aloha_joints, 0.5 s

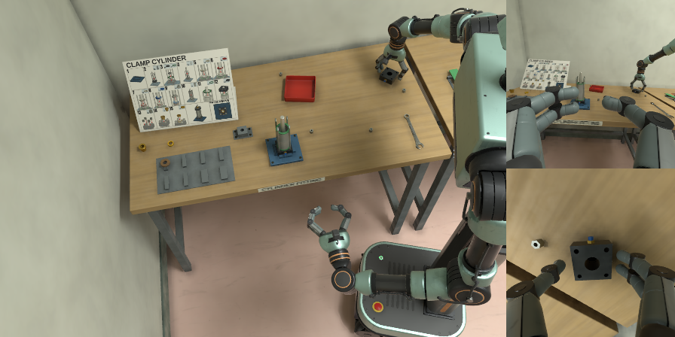R joints -13 55 48 72 -57 -14, 235 -692 892, 0 0 -100, 89 -45 0, 75, tips 0 -46 145, 12 46 147, -12 46 147. L joints -11 11 83 113 -73 -20, 422 93 1081, 37 -92 10, -93 -37 0, 29, tips 0 24 129, 12 -23 131, -12 -23 131. Torso joints 943. Base. Camera 395 754 2317, 19 -52 -84, -97 -21 -9
[-0.184, 0.189, 1.454, 1.980, -1.266, -0.350, 0.23, 0.000, 0.024, 0.129, 0.012, -0.023, 0.131, -0.012, -0.023, 0.131, -0.233, 0.961, 0.837, 1.259, -0.995, -0.243, 0.59, 0.000, -0.046, 0.145, 0.012, 0.046, 0.147, -0.012, 0.046, 0.147, 0.943, 0.000, 0.000, 0.000]

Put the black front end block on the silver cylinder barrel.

[-0.184, 0.190, 1.454, 1.980, -1.266, -0.350, 0.23, 0.000, 0.024, 0.129, 0.012, -0.022, 0.131, -0.012, -0.023, 0.130, -0.185, 0.929, 0.776, 1.230, -0.990, -0.282, 0.57, 0.000, -0.044, 0.145, 0.012, 0.044, 0.147, -0.012, 0.044, 0.147, 0.943, 0.000, 0.000, 0.000]
